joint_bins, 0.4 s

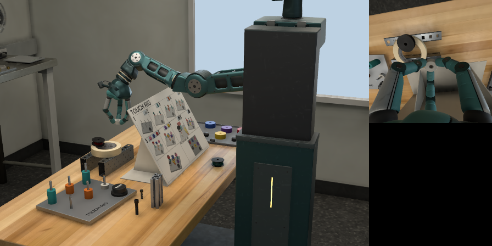R joints -84 71 41 33 -81 126, 84 660 170, 0 12 -99, 77 -64 -7, 22, tips 0 -19 152, 18 10 152, -16 10 153. Torso joints 576. Base. Camera -1624 -280 780, 89 34 -31, 36 -93 -1

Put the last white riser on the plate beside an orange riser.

128 128 127 128 128 128 12 128 128 128 128 128 128 128 128 128 128 29 127 133
